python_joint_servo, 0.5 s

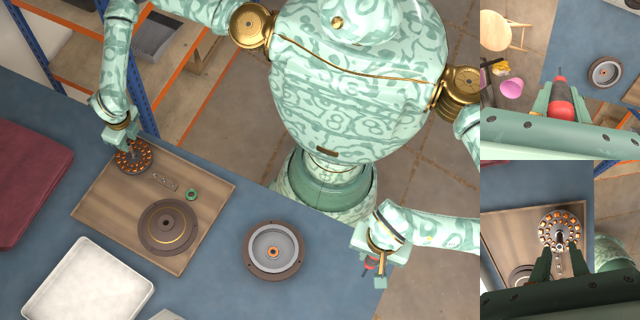R joints 65 97 -82 112 107 -79 -51, 309 -509 130, 0 0 -100, -100 0 0, 30. L joints 94 42 -71 111 146 -136 -60, 431 185 322, 0 0 -100, 0 -100 0, 29. Torso joints 364. Base. Camera 855 114 1545, -39 -20 -90, -40 92 -4
right.servo_j([1.127, 1.700, -1.437, 1.962, 1.864, -1.385, -0.890])
right.gripper.move(0.030)
left.servo_j([1.637, 0.738, -1.242, 1.932, 2.554, -2.379, -1.046])
left.gripper.move(0.029)
torso.move(0.364)
base.move(0.000, 0.000, 0.000)

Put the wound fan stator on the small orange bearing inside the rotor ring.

right.servo_j([1.066, 1.640, -1.497, 1.896, 1.767, -1.245, -0.927])
left.servo_j([1.638, 0.738, -1.243, 1.932, 2.555, -2.379, -1.045])
left.gripper.move(0.019)
